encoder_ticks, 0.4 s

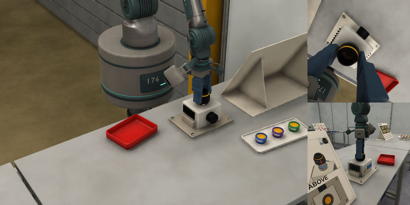R joints 1 29 120 -1 31 153, 494 -14 114, 0 -1 -100, 44 -90 1, 54. Torso joints 255. Base. Camera 1738 -909 1082, -73 42 -54, 50 86 -1
2063,2382,3412,2037,2397,3792,54,255,0,0,2048

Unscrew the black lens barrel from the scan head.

2055,2384,3400,2052,2407,3593,45,255,0,0,2048
